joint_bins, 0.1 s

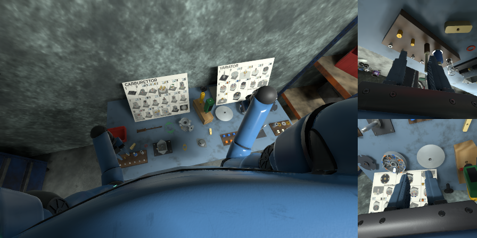R joints 35 3 126 0 -109 -36, 406 -447 288, 27 -20 -94, 2 98 -20, 30. L joints 18 2 87 7 -112 -168, 347 280 77, -34 -23 -91, 50 -87 3, 39. Torso joints 844. Base. Camera 92 -11 930, 45 -9 -89, -20 -98 0

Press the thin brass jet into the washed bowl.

127 127 129 128 128 128 81 128 129 130 128 126 128 100 128 128 128 128
